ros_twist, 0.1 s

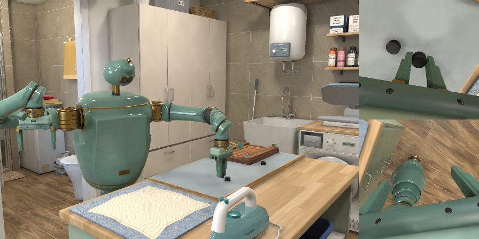R 268 -420 212, 0 0 -100, -50 -87 0, 110. L 586 257 58, 0 0 -100, 24 -97 0, 25. Base. Camera 1597 -693 497, -80 58 -14, 58 81 0

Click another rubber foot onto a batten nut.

right_twist: {linear: {x: 0.000, y: 0.000, z: 0.000}, angular: {x: 0.00, y: 0.00, z: 0.00}}
right_gripper: {position: 0.110}
left_twist: {linear: {x: 0.000, y: 0.000, z: 0.000}, angular: {x: 0.00, y: 0.00, z: 0.00}}
left_gripper: {position: 0.000}
cmd_vel: {linear: {x: -0.012, y: 0.028}, angular: {z: 0.00}}
